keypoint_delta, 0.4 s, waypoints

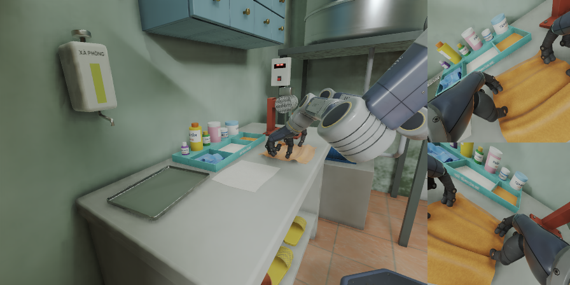R 353 296 907, -12 98 -12, -81 -2 59, 37, tips 15 21 124, 24 73 125, 6 73 125, -10 40 66, -21 39 60. L 252 296 776, 10 98 15, 77 2 -64, 37, tips 15 -21 125, 24 -73 125, 7 -73 125, -10 -41 66, -22 -39 60. Base. Camera 312, -2 29 96, 100 5 0

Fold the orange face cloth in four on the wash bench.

R499504499498499501506501495t500504500i500496500m500496501r500501500l500500500 L502504500495500504505500496t500495500i500505500m500504501r500500500l501500499 B500500500
